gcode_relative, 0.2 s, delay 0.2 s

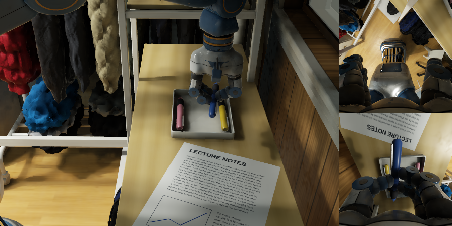R 545 -458 109, 0 0 -100, -59 81 0, 4, tips 0 -14 107, 15 13 110, -15 13 110. L 445 -55 269, 0 0 -100, 0 -100 0, 115, tips 0 72 116, 15 -71 117, -15 -71 117. Camera -24 -902 547, 58 59 -56, 72 -70 0

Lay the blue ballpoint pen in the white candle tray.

T1 G91 G1 X14.0 Y23.1 Z-22.4 A0.3 B-0.2 C2.2 S0.0
